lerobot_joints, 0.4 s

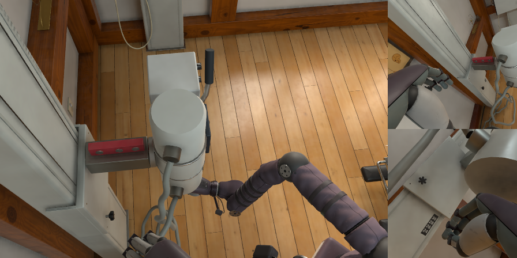R joints 18 86 7 85 -52 -72 -14, 732 -70 632, 70 46 -55, 46 30 83, 0, tips 13 48 136, 21 43 140, 3 47 141, -12 46 136, -27 49 121. L joints -40 7 5 48 -40 103 20, 440 215 1462, 0 0 -100, -100 0 0, 114, tips 15 24 137, 21 -109 141, 4 -109 140, -13 -110 136, -28 -111 118. Torso joints 473. Camera 377 258 2114, 28 -36 -89, -78 -63 1
{"right_j1.pos": 18.4, "right_j2.pos": 85.9, "right_j3.pos": 7.0, "right_j4.pos": 85.1, "right_j5.pos": -51.5, "right_j6.pos": -71.7, "right_j7.pos": -13.9, "right_grip.pos": 0, "right_thumb_x.pos": 13.4, "right_thumb_y.pos": 48.1, "right_thumb_z.pos": 136.3, "right_index_x.pos": 21.2, "right_index_y.pos": 43.3, "right_index_z.pos": 139.5, "right_middle_x.pos": 3.5, "right_middle_y.pos": 46.5, "right_middle_z.pos": 140.6, "right_ring_x.pos": -12.5, "right_ring_y.pos": 46.2, "right_ring_z.pos": 136.2, "right_little_x.pos": -27.2, "right_little_y.pos": 48.7, "right_little_z.pos": 121.0, "left_j1.pos": -39.9, "left_j2.pos": 6.7, "left_j3.pos": 4.5, "left_j4.pos": 48.3, "left_j5.pos": -39.9, "left_j6.pos": 103.5, "left_j7.pos": 20.4, "left_grip.pos": 100, "left_thumb_x.pos": 15.0, "left_thumb_y.pos": 24.4, "left_thumb_z.pos": 137.4, "left_index_x.pos": 21.0, "left_index_y.pos": -109.2, "left_index_z.pos": 140.6, "left_middle_x.pos": 4.0, "left_middle_y.pos": -109.3, "left_middle_z.pos": 140.5, "left_ring_x.pos": -12.5, "left_ring_y.pos": -110.0, "left_ring_z.pos": 135.9, "left_little_x.pos": -28.1, "left_little_y.pos": -111.1, "left_little_z.pos": 118.1, "t1.pos": 472.6}

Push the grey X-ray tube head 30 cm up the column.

{"right_j1.pos": 17.7, "right_j2.pos": 85.8, "right_j3.pos": 8.3, "right_j4.pos": 83.3, "right_j5.pos": -54.1, "right_j6.pos": -74.3, "right_j7.pos": -12.7, "right_grip.pos": 0, "right_thumb_x.pos": 16.8, "right_thumb_y.pos": 55.1, "right_thumb_z.pos": 133.3, "right_index_x.pos": 20.0, "right_index_y.pos": 36.1, "right_index_z.pos": 136.5, "right_middle_x.pos": 4.4, "right_middle_y.pos": 40.5, "right_middle_z.pos": 137.5, "right_ring_x.pos": -12.4, "right_ring_y.pos": 46.7, "right_ring_z.pos": 136.1, "right_little_x.pos": -27.2, "right_little_y.pos": 48.7, "right_little_z.pos": 121.0, "left_j1.pos": -39.9, "left_j2.pos": 6.7, "left_j3.pos": 4.5, "left_j4.pos": 48.3, "left_j5.pos": -39.9, "left_j6.pos": 103.5, "left_j7.pos": 20.4, "left_grip.pos": 100, "left_thumb_x.pos": 15.0, "left_thumb_y.pos": 24.4, "left_thumb_z.pos": 137.4, "left_index_x.pos": 21.0, "left_index_y.pos": -109.2, "left_index_z.pos": 140.6, "left_middle_x.pos": 4.0, "left_middle_y.pos": -109.3, "left_middle_z.pos": 140.5, "left_ring_x.pos": -12.5, "left_ring_y.pos": -110.0, "left_ring_z.pos": 135.9, "left_little_x.pos": -28.1, "left_little_y.pos": -111.1, "left_little_z.pos": 118.1, "t1.pos": 472.6}
